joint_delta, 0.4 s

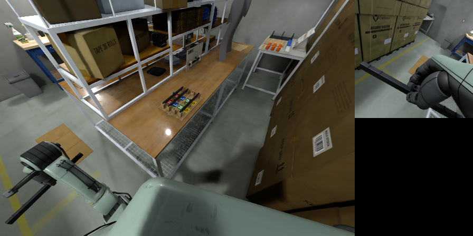R joints 17 25 119 16 -108 5, 627 -78 145, 2 21 -98, 99 -13 0, 6, tips 20 43 149, 31 68 150, 8 68 150, -14 52 67. Torso joints 634. Base. Head -75 48. Camera 49 -77 725, 18 -65 -74, -96 -26 0

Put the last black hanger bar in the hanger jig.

R499501499499500500494t502518494i498491497m499491496r500500500 B410499512
